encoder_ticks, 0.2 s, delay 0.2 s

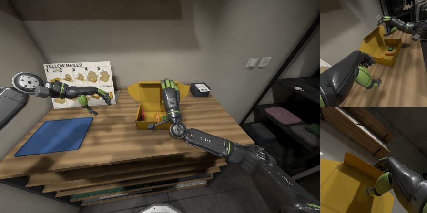R joints 51 26 -70 109 -57 -61 92, 578 -16 214, 97 18 -19, 18 3 98, 71, tips 15 5 124, 21 91 125, 4 90 125, -13 90 121, -28 92 108. L joints 58 67 -37 99 110 -68 -15, 478 268 184, -1 -35 -94, -71 66 -24, 55, tips 15 -12 125, 21 -82 125, 4 -82 125, -13 -82 121, -27 -84 109. Torso joints 343. Base. Head 0 40. Camera 106 1 502, 77 0 -64, 0 -100 0
2631,2344,1254,3285,1402,1355,3094,71,15,5,124,21,91,125,4,90,125,-13,90,121,-28,92,108,2706,2816,1621,3177,3295,1271,1881,55,15,-12,125,21,-82,125,4,-82,125,-13,-82,121,-27,-84,109,343,0,0,2048,2047,2503

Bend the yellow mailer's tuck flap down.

2616,2357,1259,3330,1555,1332,2996,66,15,4,124,21,84,125,4,88,125,-13,87,122,-28,91,109,2706,2815,1621,3177,3295,1271,1881,55,15,-12,124,21,-82,125,4,-82,125,-13,-83,121,-27,-85,109,343,0,0,2048,2048,2503
